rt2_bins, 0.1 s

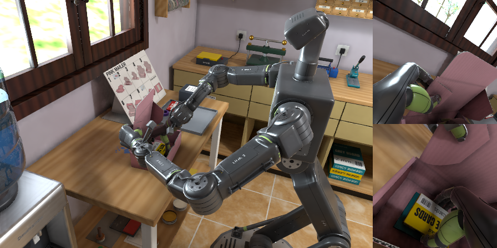R 538 15 854, 0 0 -100, 100 -1 0, 70, tips 15 5 125, 21 89 126, 4 89 126, -13 89 122, -27 87 109. L 602 88 993, 12 -94 -32, -98 -5 -21, 2, tips 14 -39 123, 18 -56 125, 4 -56 123, -14 -55 122, -27 -57 109. Base. Camera 141 1022 1644, 22 -83 -52, -96 -29 5

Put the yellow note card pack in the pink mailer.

0 128 128 128 128 128 128 108 128 117 128 128 134 128 128 130 128 127 129 128 128 128 128 128 128 128 128 128 128 255 128 128 128 128 128 128 128 128 128 128 128 128 128 128 128 128 128 128
